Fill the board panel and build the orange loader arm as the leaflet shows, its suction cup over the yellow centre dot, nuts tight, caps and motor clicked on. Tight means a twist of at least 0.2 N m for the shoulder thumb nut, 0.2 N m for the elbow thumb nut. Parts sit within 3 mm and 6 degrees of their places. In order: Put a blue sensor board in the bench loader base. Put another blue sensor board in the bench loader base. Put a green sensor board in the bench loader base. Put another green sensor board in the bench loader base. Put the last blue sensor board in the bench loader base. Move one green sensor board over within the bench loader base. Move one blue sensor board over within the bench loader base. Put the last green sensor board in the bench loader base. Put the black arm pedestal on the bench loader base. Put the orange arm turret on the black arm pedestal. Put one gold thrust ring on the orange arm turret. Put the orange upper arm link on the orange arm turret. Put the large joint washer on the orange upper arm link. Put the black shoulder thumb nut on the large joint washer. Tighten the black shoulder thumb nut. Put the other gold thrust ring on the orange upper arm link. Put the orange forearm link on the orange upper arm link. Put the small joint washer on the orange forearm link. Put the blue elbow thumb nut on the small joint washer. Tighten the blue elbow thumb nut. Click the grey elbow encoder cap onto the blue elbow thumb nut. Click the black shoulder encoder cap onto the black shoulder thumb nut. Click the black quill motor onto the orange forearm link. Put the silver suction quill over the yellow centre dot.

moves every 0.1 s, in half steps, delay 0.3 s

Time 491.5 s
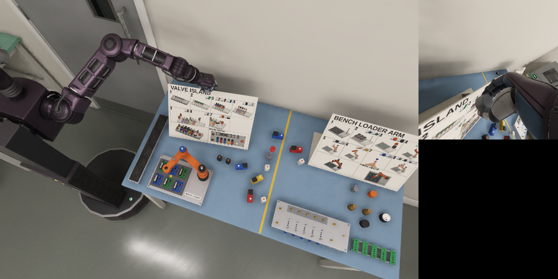C566 R493738413505600496598496520020t512521604i520554605m506553605r492536547l482535543e405691428

B428497504
B429497505
B432496504
B434496504
B436497504
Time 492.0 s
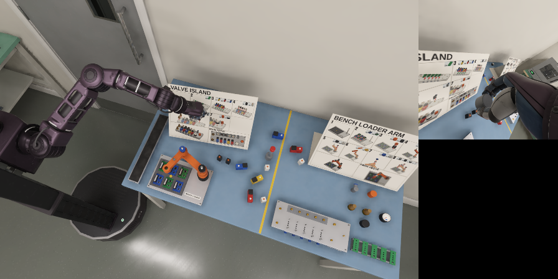C566 R481737376505600496598496522020t513521604i520554605m506553605r492536547l482535543e391691386

B441497504
B446497503
B452497503
B458498502
B464498502
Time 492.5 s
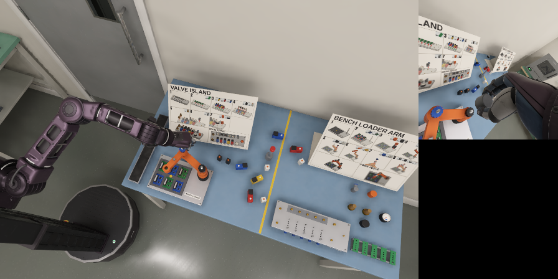C566 R472737348505600496597496523020t513521604i520554605m506553605r492536547l482535543e383691360

B471499502
B479499502
B486499501
hold
B499497500
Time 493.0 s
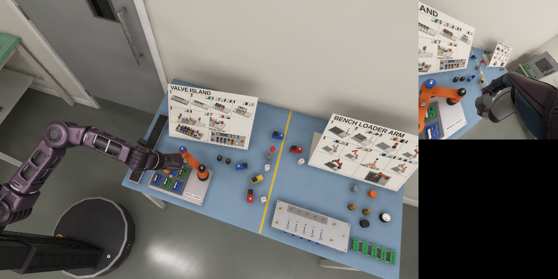C566 R465737327505600497597496524020t513521604i520554605m506553605r492536547l482535543e377691338

B499490500
B498482501
B497474501
B497467501
B496460501
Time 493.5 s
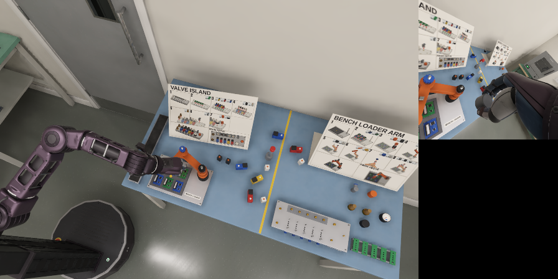C566 R467737325505600496597496524020t513521604i520554605m506553605r492536547l482535543e380691335

B496455501
B495450502
B494446502
B494442502
B494440502
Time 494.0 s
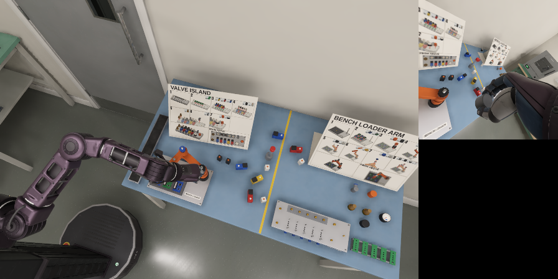C566 R486737317505600496597496525020t513521604i520554605m506553605r492536547l482535543e400691327

B494441502
B494441502
B494442502
B494444502
B495447501
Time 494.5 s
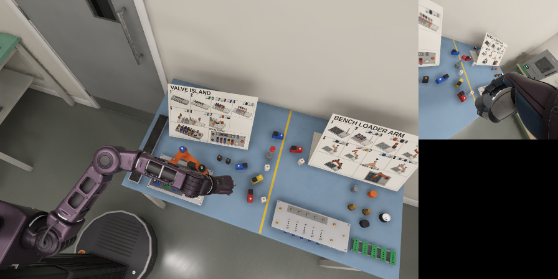C566 R515738306505600496597496525020t513521604i520554605m506553605r492536547l482535543e429691316

B495450501
B496457501
B496463502
B497469501
B498476501
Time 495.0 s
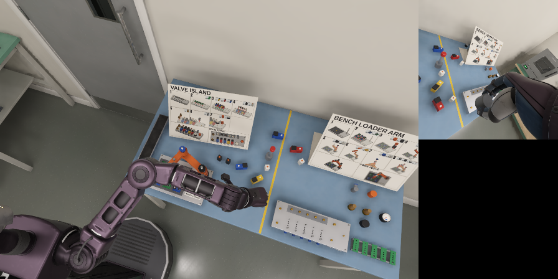C566 R542738296505600496597496526020t513521604i520554605m506553605r492536547l482535543e455691306

B499484500
B499492500
hold
hold
hold
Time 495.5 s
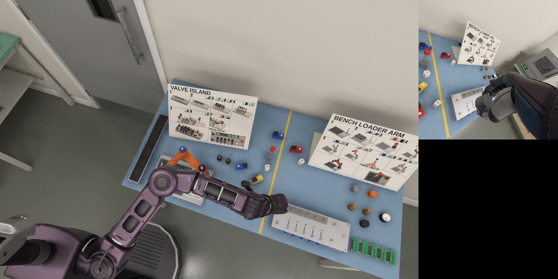C566 R554738292505600497596496526020t513521604i520554605m506553605r492536547l482535543e465691302

hold
hold
hold
hold
hold
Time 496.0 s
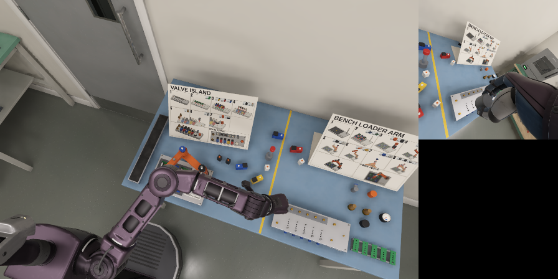C566 R554737292505600496596496526020t513521604i520554605m506553605r492536547l482535543e465691302

R498498499
R501500496500502500500
R504502493500504500500e510514499
R507504488500504500500e515524500
R512504484500506500500e518534499
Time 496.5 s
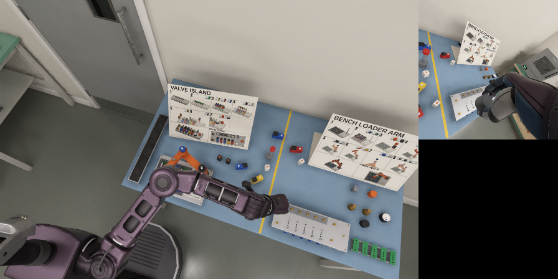C566 R554737292505600496596496526020t513521604i520554605m506553605r492536547l482535543e466691302

R517504480500508500500e522538496
R521504481500508500500e525550494
R524504482499508498500e533556490
R526504490e533564486
R525506501502500499500e535572479
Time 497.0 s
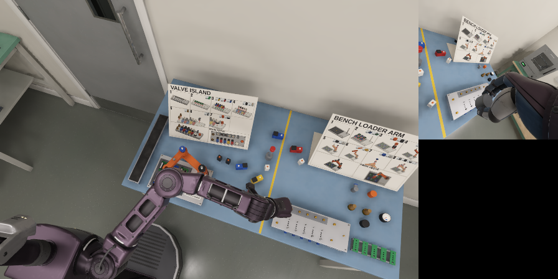C566 R557739289505600496598496522020t513521604i520554605m506553605r492536547l482535543e469697302

R520512519502492499500e531576478
R514522538502484499500
R504536553500476500500
R491558572502468499500
R477586589501460498500
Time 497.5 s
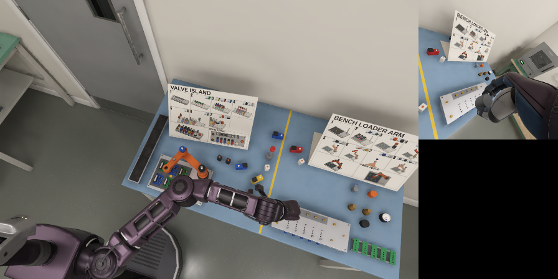C566 R565741289505600496598496522020t513521604i520554605m506553605r492536547l482535543e477716298

R469604604501458498500e499664469
R464610607500462500500e506690438
R458618594499456502500t501527490e508654424
R472584544501450504500e515574433
R490530501504458499500e534534425
